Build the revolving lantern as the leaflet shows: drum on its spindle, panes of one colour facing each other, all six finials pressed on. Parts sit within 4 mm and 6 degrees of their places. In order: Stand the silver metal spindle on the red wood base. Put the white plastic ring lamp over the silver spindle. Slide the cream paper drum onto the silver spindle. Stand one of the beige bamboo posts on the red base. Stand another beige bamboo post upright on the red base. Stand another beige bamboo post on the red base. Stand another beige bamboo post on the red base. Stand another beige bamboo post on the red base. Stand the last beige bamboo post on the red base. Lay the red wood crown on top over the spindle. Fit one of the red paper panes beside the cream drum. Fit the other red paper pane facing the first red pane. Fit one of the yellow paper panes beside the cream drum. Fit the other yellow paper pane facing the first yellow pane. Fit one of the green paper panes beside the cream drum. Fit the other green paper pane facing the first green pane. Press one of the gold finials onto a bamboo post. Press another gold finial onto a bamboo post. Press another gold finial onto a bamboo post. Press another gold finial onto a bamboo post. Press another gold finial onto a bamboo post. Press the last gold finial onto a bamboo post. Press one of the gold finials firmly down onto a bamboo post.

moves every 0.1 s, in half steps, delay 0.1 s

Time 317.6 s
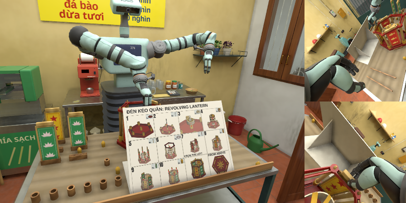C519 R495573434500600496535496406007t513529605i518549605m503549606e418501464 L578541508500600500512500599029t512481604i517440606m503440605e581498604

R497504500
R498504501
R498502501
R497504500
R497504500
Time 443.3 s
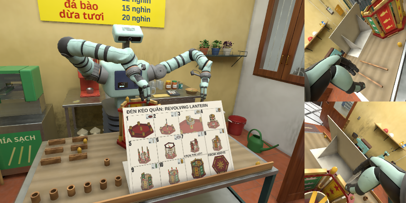C519 R491563434513599501547494412018t512518604i513561605m505536562e400511468 L578580508500600500512500599029t512481604i517440606m503440605e577525604

R450494491498530501500
R451496493500530503500t500499500
R451494493501530502500
R449494490500532500500
R449498487500532500500
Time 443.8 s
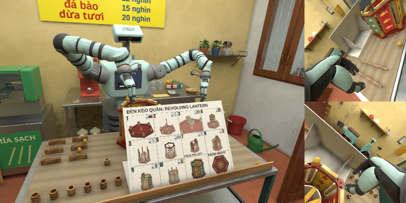C519 R478562431513599497519495402018t512518604i513561605m505536562e394508471 L578580508500600500512500599029t512481604i517440606m503440605e577525603

R451500486501530502500i499501500
R450498489501530502500
R461496493500524503500i500501500
hold
R496498501500502500500
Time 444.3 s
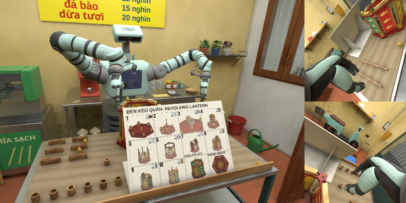C519 R467562427511599494494495400019t512517604i513561605m505536562e392506473 L578580508500600500512500599029t512481604i517440606m503440605e577525603

hold
hold
hold
R478498496500512500500
R458498493500526500500
R451496493500530500500
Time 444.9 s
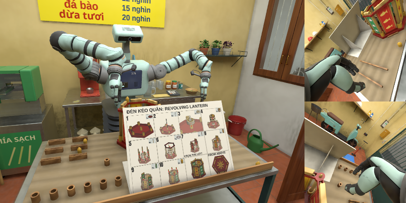C519 R464563426511599494487495401019t512517604i513562605m505536562e391506473 L578580508500600500512500599029t512481604i517440606m503440605e577525603

R447498494500530500500
R448500493498532501500
R450498489500532503500t500499500
R451496490501530502500
R451498490500530500500
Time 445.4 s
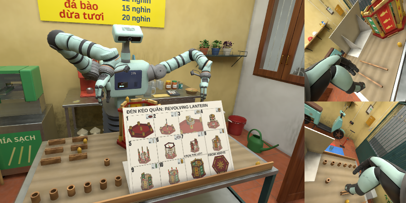C519 R450563423508599491459495409019t512517604i513562605m505536562e387505475 L578580508500600500512500599029t512481604i517440606m503440605e577525603

R450498489500530500500
R450498489501530502500i500501500
R451498490501530502500
R453500492498530501500
R455514495498528501500
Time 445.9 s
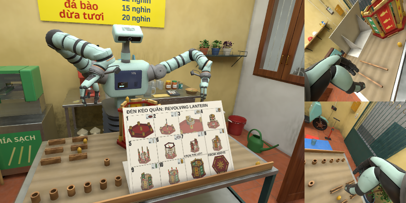C519 R437563419505599490434496425020t512517604i513562605m505536562e385505476 L578580508500600500512500599029t512481604i517440606m503440605e577525603

R461532501501524502500
R470554506501518502500
R478570513500516500500
R479576512500516500500
R478578511500514500500
